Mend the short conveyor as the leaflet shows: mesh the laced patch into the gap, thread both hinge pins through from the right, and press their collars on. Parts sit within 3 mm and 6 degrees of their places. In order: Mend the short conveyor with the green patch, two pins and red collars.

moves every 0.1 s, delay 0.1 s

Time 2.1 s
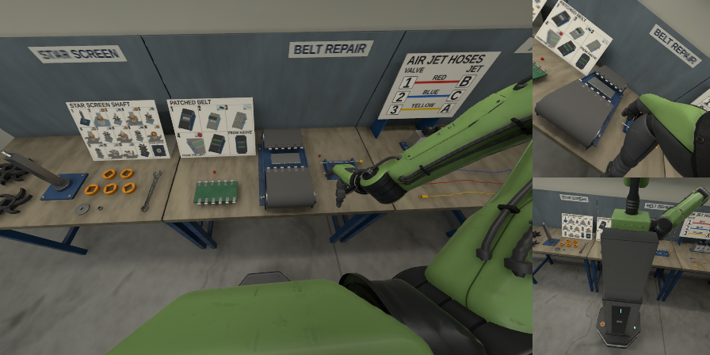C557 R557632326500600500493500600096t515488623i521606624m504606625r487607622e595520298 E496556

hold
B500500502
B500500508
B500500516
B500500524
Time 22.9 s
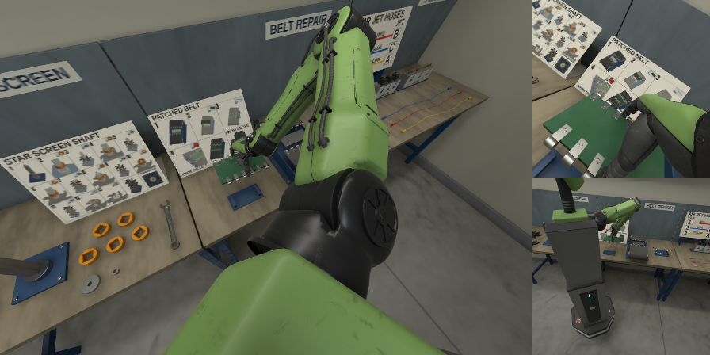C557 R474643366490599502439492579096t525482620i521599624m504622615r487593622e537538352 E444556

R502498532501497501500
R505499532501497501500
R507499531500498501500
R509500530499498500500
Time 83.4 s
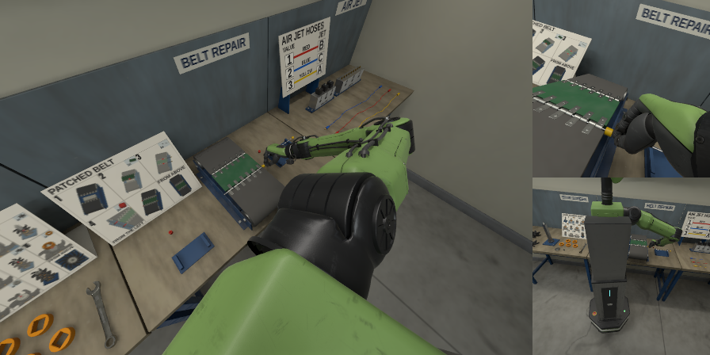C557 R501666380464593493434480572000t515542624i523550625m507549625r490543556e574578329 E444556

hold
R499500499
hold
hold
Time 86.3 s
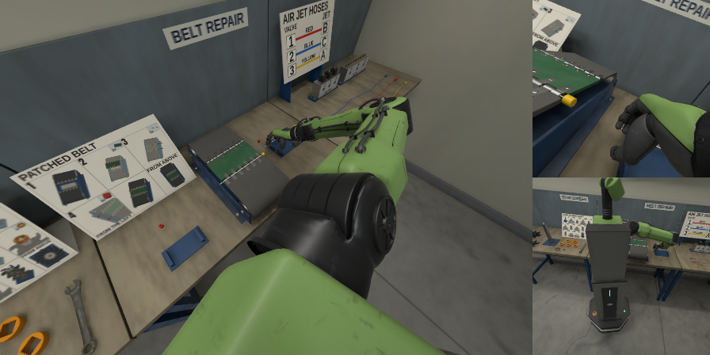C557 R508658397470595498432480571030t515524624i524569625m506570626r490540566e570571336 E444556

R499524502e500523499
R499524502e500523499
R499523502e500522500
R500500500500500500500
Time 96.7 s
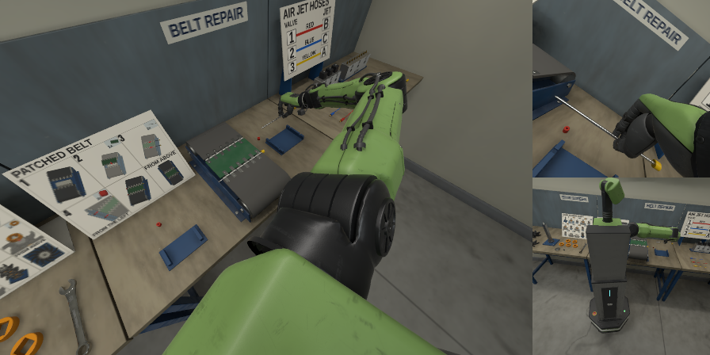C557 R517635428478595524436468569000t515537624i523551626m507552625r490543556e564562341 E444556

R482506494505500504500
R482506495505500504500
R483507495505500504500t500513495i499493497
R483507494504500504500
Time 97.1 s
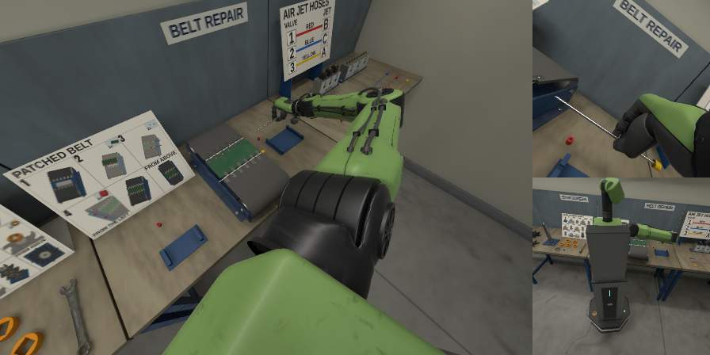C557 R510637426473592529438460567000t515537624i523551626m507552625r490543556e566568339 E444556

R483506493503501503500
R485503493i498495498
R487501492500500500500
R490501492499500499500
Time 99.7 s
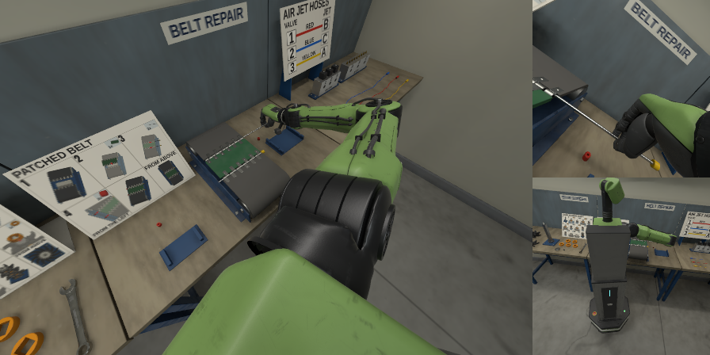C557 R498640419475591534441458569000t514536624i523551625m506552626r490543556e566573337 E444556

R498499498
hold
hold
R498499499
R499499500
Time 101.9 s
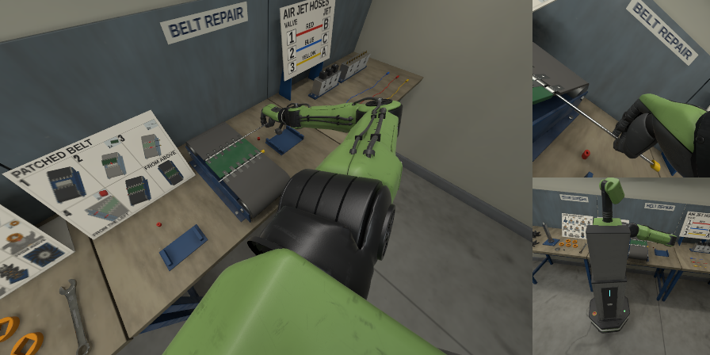C557 R499641420476591534440459568000t515537624i524552626m506551625r490543556e566573337 E444556

R498500498
R497500498
hold
hold
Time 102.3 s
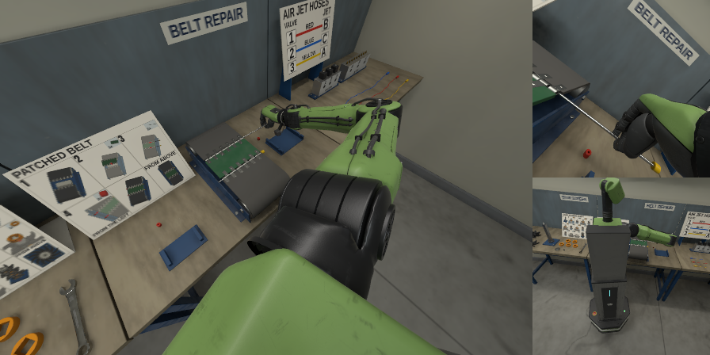C557 R498641419477591534440459568000t514537624i524552626m506551625r490543556e566573337 E444556

hold
R499498499
R500498500
R501498499499500499500
R501499498498500498500
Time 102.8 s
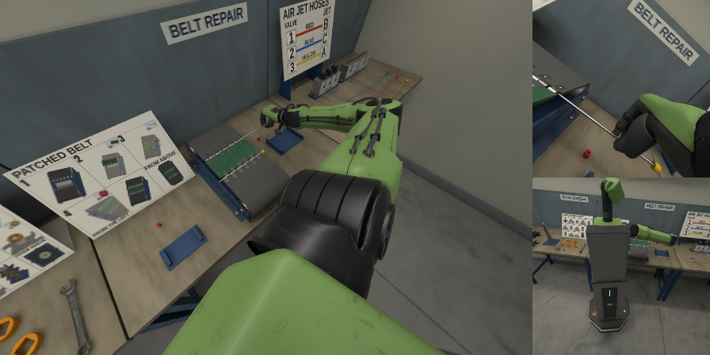C557 R499640419478591534439460569000t515537624i524552626m506551625r490543556e566571338 E444556

hold
hold
hold
R501499500
R502499501
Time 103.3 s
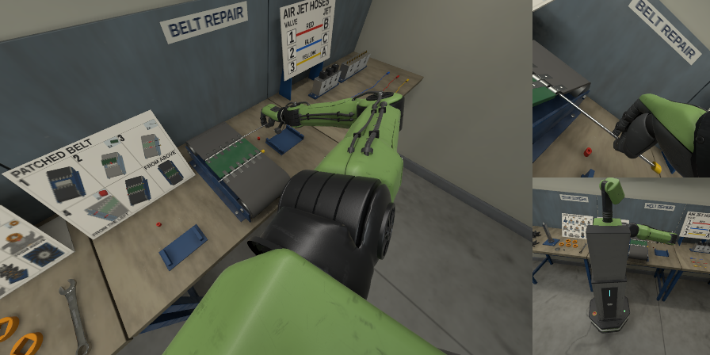C557 R499640419479592532439461569000t515537624i524552626m506551625r490543556e566569338 E444556

R501500502501498501500
R500500502502497502500
R499499502502497502500
R499498501502497501500
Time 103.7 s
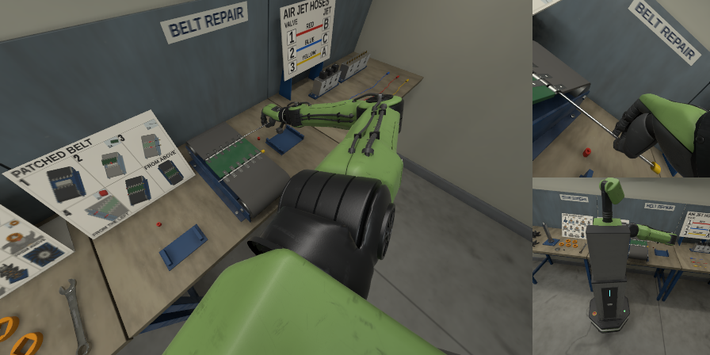C557 R499640420476591533438459567000t515537624i524552626m506551625r490543556e566571338 E444556

hold
hold
R500500500
R500501499
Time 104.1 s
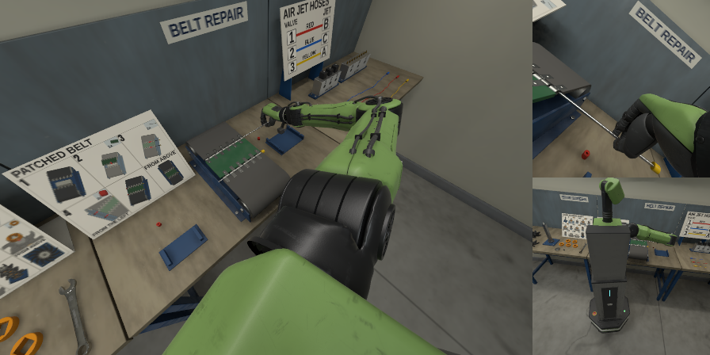C557 R499640420475591534436458565000t515537624i524552626m506551625r490543556e566572338 E444556

hold
R499500499
hold
hold
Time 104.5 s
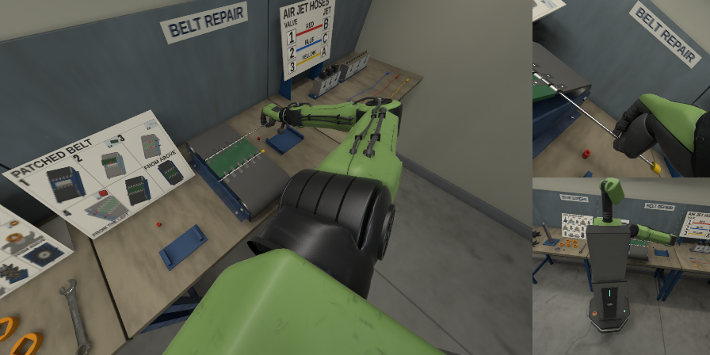C557 R499640420475591534436458565000t515537624i524552626m506551625r490543556e566572337 E444556

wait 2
R499500499
hold
R499500499
R499500499t500513495
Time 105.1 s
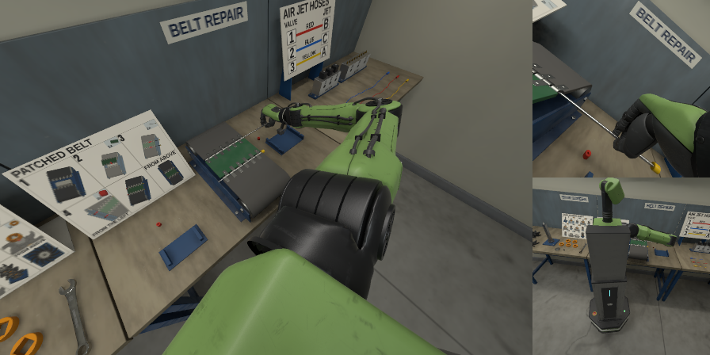C557 R498640419475591534436458565000t515537624i524552626m506551625r490543556e566572337 E444556

R499500498
hold
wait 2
R499499499
R497499498
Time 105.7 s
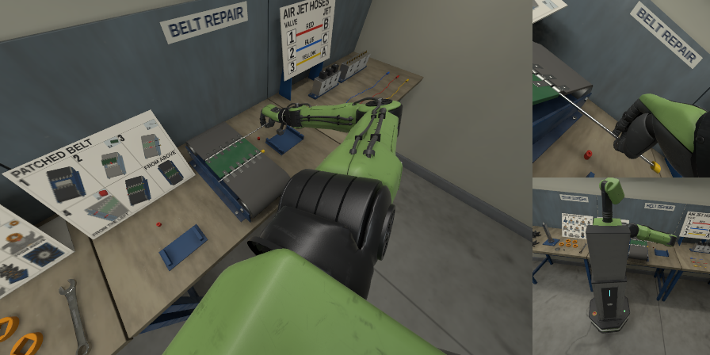C557 R498640419475591534436458565000t514537623i524552626m506551625r490543556e566572337 E444556

R496499497
R496499496
R496499496
R496500496
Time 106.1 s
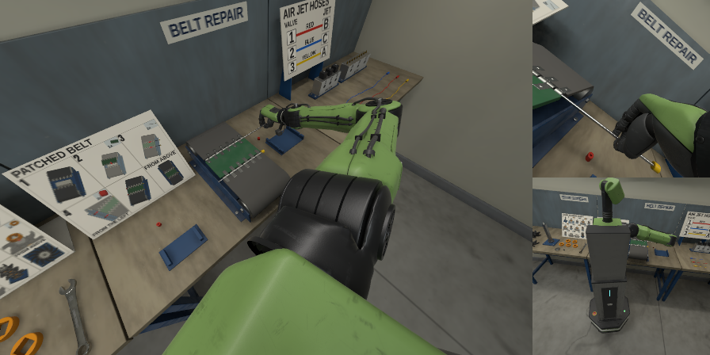C557 R496640418475591534436458565000t514537623i524552626m506551625r490543556e567573337 E444556

R496500497
R496499497
R496499497
R497500497
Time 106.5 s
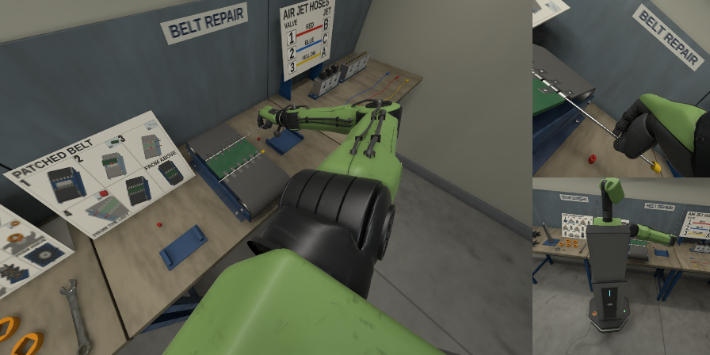C557 R495640416475591534436458565000t514537623i524552626m506551625r490543556e567573337 E444556

R498500498
hold
hold
R498500498
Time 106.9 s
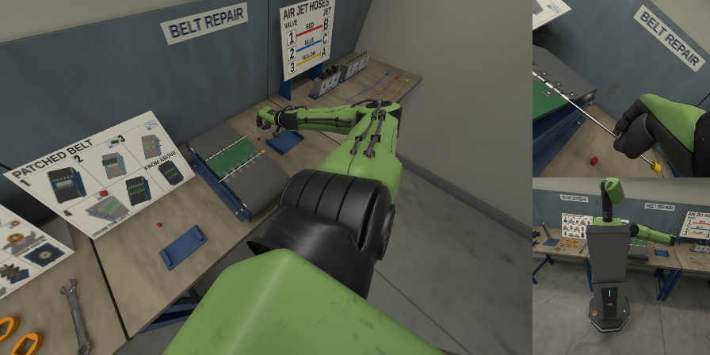C557 R494640416475591534436458565000t514537623i524552626m506551625r490543556e567573337 E444556

R497500497
R495500495
R494500494
R494500495
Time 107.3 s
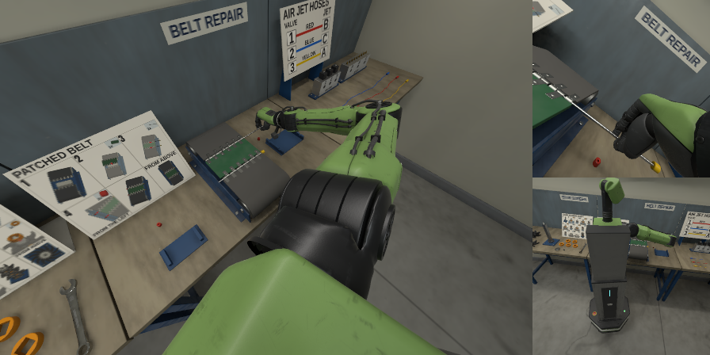C557 R492641414475591534436458565000t514537623i524552626m506551625r490543556e567574337 E444556

R495500495
R494500494
R494500494
R494499494
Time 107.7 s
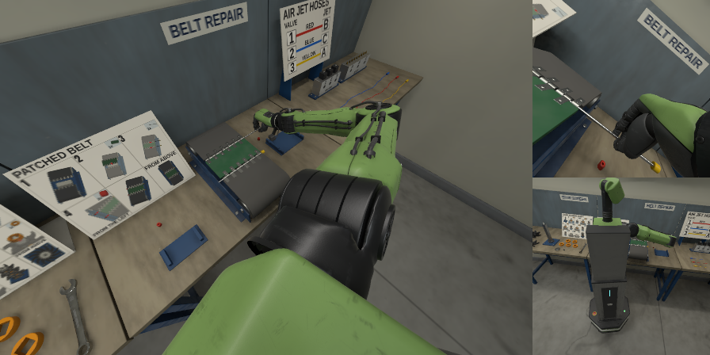C557 R490641412475591534436458565000t514537623i524552626m506552625r490543556e567574336 E444556

R494499494
R494500494
R494501494
R495501495
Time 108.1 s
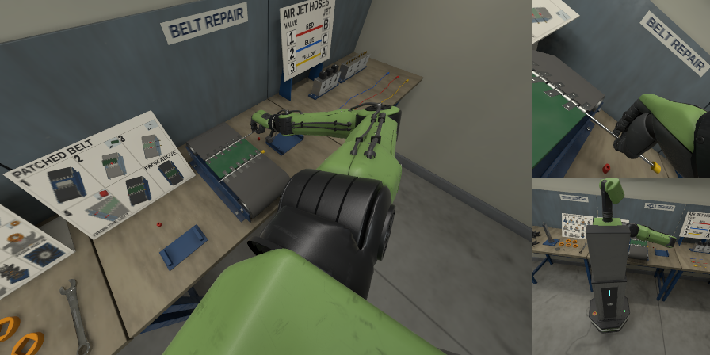C557 R487641409475591534437458565000t514537623i524552626m506551625r490543556e567575336 E444556

R496500496500500500500
hold
hold
hold
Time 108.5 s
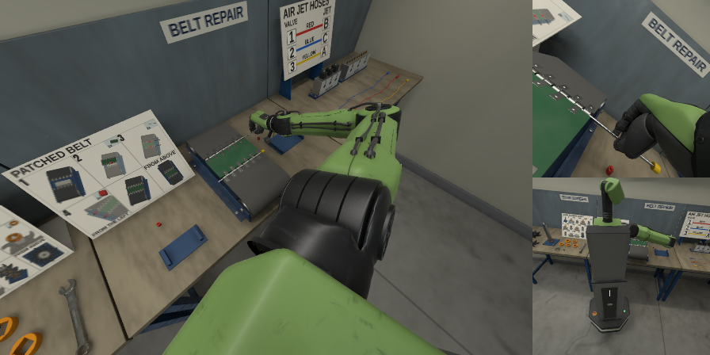C557 R486640408475591534436458565000t514537623i524552626m506551625r490543556e567575336 E444556

hold
hold
hold
R501500500
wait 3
R498500498
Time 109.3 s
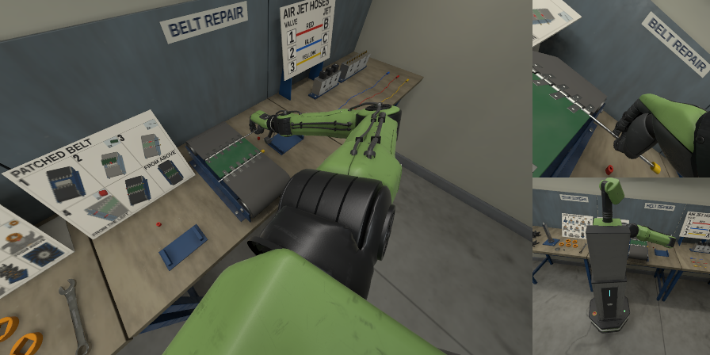C557 R487640408475591534436458565000t514537623i524552626m506551625r490543556e567575336 E444556

R496499496
R494499494501500501500
R493499494
R494499494
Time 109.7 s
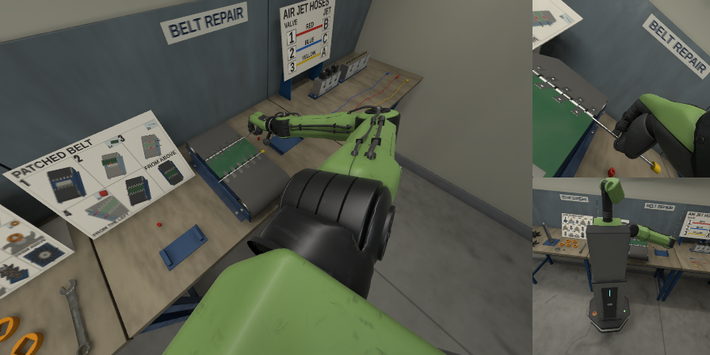C557 R484641406474590535437457564000t514537623i524552626m506551625r490543556e567578335 E444556

R494500494
R493500494500500501500
R493500494t502512496
R493499494
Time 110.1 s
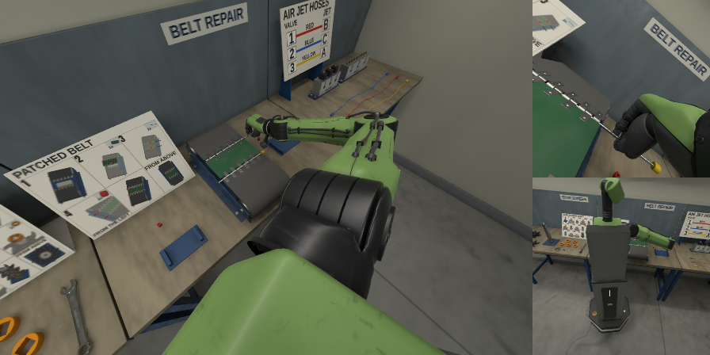C557 R482641404473590535437456564000t514537623i524552626m506552625r490543556e567580334 E444556

R493499494501500500500
R493499494
R494499494
R497500496500500501500
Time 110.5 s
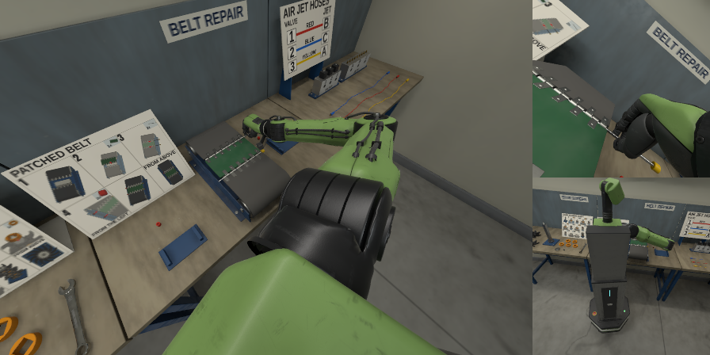C557 R479639402473589536437455564000t515537623i524552626m506551625r490543556e567581334 E444556

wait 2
Rt501510497i499495498m500495497
Rt500503499i500498499m500498499
Rt500499500i500501500m500501500
Rt500498500i500502500m500502500
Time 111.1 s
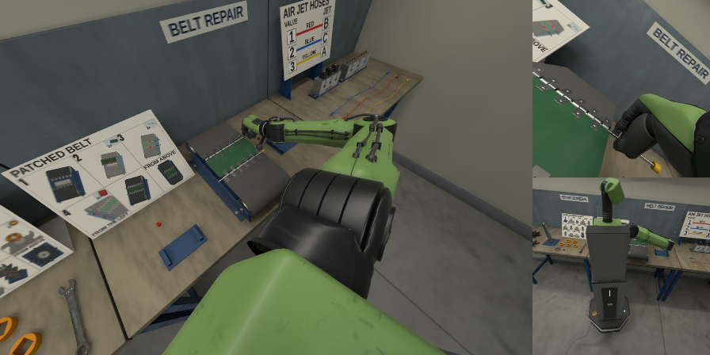C557 R479640401473589536438455564001t515536624i525552626m506552625r490543556e567581334 E444556

Rt500497500i500503500m500503500
Rt500496500i500504500m500504500
Rt500488500i500515500m500515500r500498504
Rt500486501i500517500m500517500r500499505
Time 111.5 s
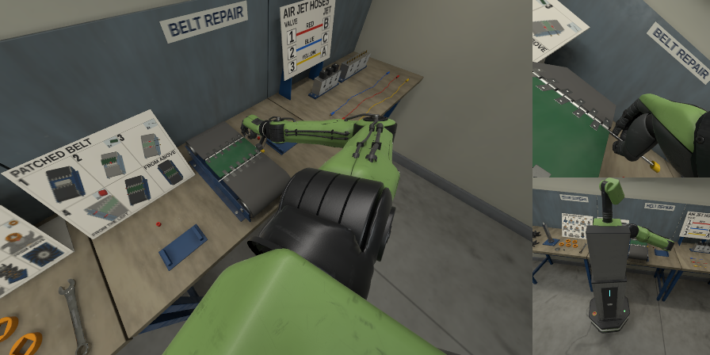C557 R479640401473589536438455564015t515530624i524559626m506559625r490542557e567581334 E444556

Rt500492501i499513500r500499505
Rr500499505
Rr500499505
hold
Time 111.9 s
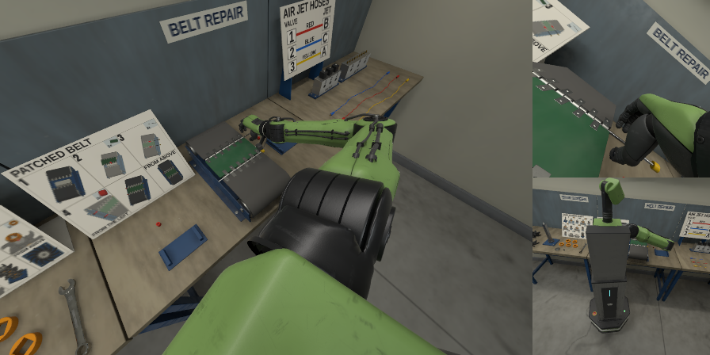C557 R479640401473589536438455564036t515522625i524572626m506572625r490540564e567581334 E444556

hold
hold
hold
R504500503
R508500507498499501500
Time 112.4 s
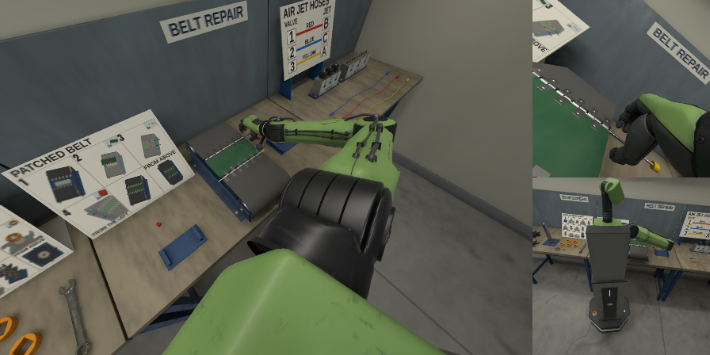C557 R479641402473589536438455564036t515522625i524572626m506572625r490540566e567582333 E444556

R514500512496498501500
R519500517494498502500
R523499521494498503500
R526499523495498504500
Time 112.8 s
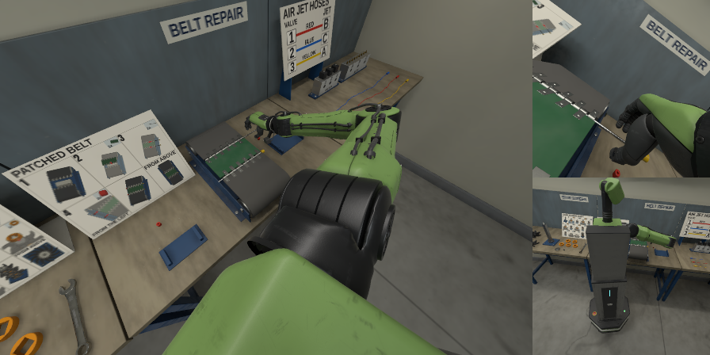C557 R485640407469591529437458565036t515522625i524572626m506572625r490540566e567575336 E444556

R527500523497498506500
R520501517499498506500
R509501508
hold
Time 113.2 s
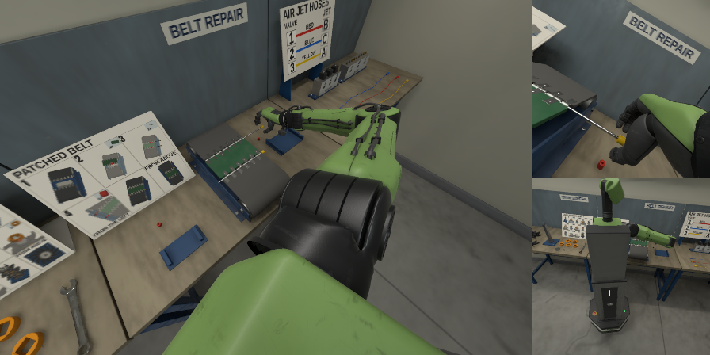C557 R495641415461589525439455565036t515522625i524572626m506572625r490540566e567575336 E444556

hold
R500500502
R503501504501501501500
R505500506
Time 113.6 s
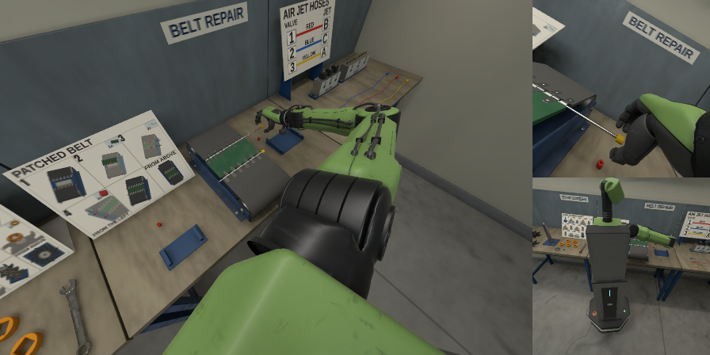C557 R495640416461589525439455565036t515522625i524572626m506572625r490540566e567575336 E444556

R506499506
R507500505501500500500
R507500506
R504500503
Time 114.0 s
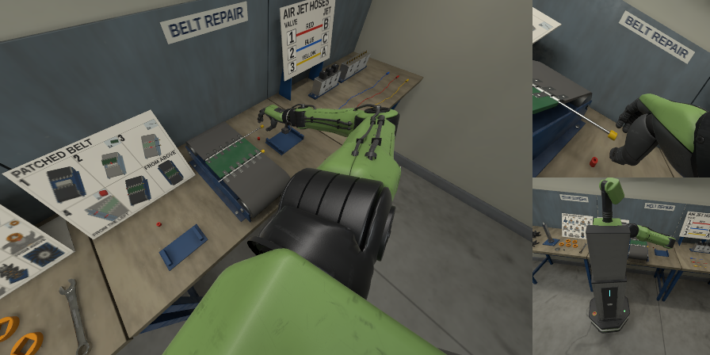C557 R498640419461588527440453565036t515522625i524572626m506572625r490540566e566577336 E444556

R502501502500501501500
R501500500
hold
hold
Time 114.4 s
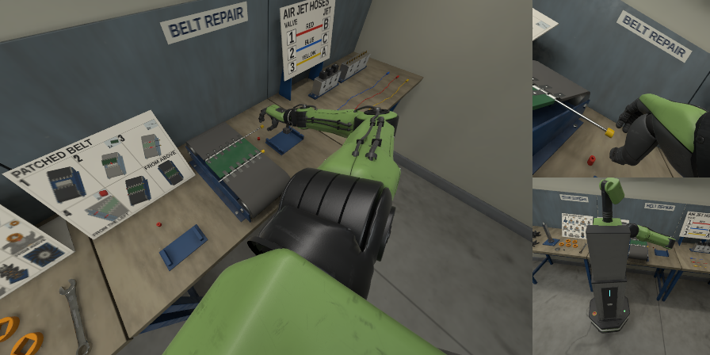C557 R499641419460588527441453565036t515522625i524572626m506572625r490540566e566578336 E444556

hold
hold
hold
R499499500
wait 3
R502499501500500498500
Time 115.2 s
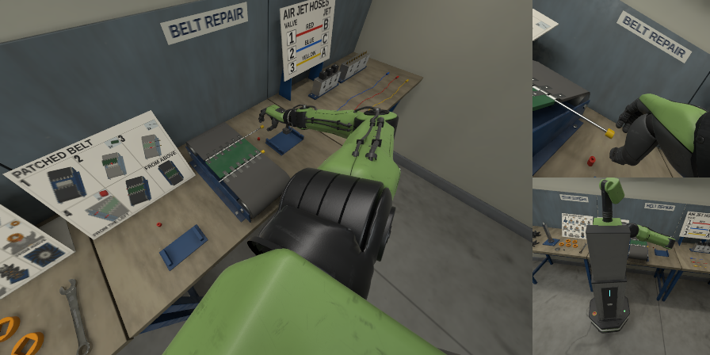C557 R499641419460588527441453565036t515522625i524572626m506572625r490540566e566578336 E444556

R504499503501501496500
R505499503501501496500
R505500502500501496500
R505500502500502496500
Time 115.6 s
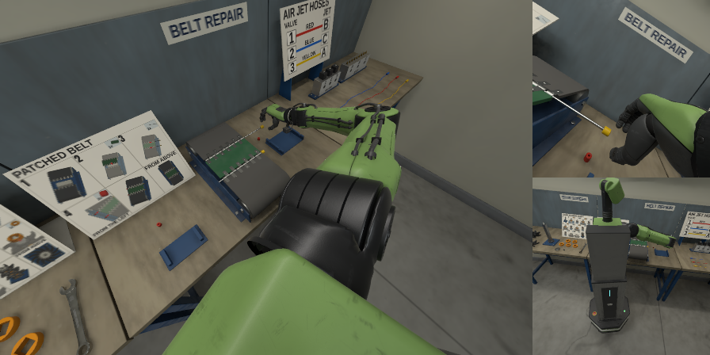C557 R501641420465589529439455565036t515522625i524572626m506572625r490540566e566576336 E444556

R503500502500501497500
R502500500500500498500
hold
hold
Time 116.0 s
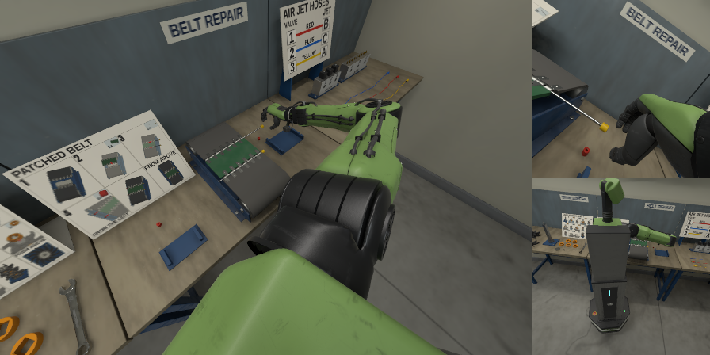C557 R502641421469590529438457566036t515522625i524572626m506572625r490540566e567573337 E444556

hold
R499500500t500506500i500495500m500495500
Rt500507500i500494500
Rt500506500i500494500m500495500
R500500500t500506500i500494500m500495500
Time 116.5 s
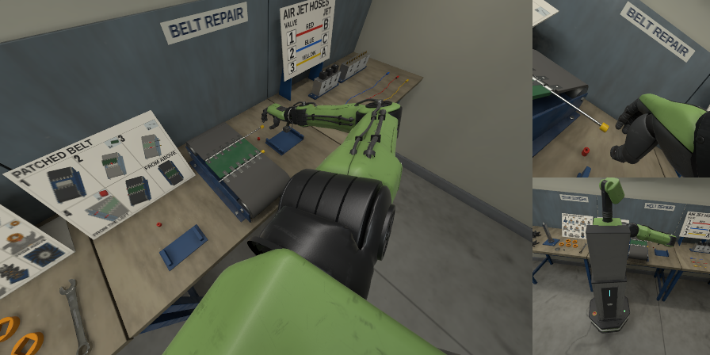C557 R502641421469590529438457566027t515526625i524568626m506569625r490540566e567573337 E444556

Rt500505500i500494500m500495500
Rt500505500i500494500m500495500
Rt500505500i500493500m500494500
Rt500505500i500493500m500494500
